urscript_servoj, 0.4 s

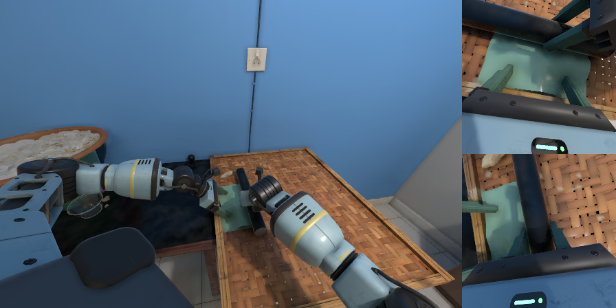R joints 97 -17 -79 52 -132 59 26, 579 229 41, 38 39 -84, 71 -71 -1, 44. L joints 80 74 -73 111 -99 31 -13, 520 304 35, 49 -49 -72, -70 -71 0, 100. Torso joints 358. Camera 201 51 539, 68 49 -55, 59 -81 0
servoj([1.6922, -0.3054, -1.3784, 0.9046, -2.3064, 1.0373, 0.4527]) # right
rq_move(153) # right
servoj([1.4004, 1.2854, -1.2659, 1.9320, -1.7244, 0.5372, -0.2258]) # left
rq_move(24) # left
set_torso([0.358])

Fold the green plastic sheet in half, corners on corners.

servoj([1.6960, -0.2952, -1.3694, 0.8749, -2.2857, 1.0278, 0.4140]) # right
rq_move(176) # right
servoj([1.3953, 1.2710, -1.2756, 1.9172, -1.7463, 0.5445, -0.2163]) # left
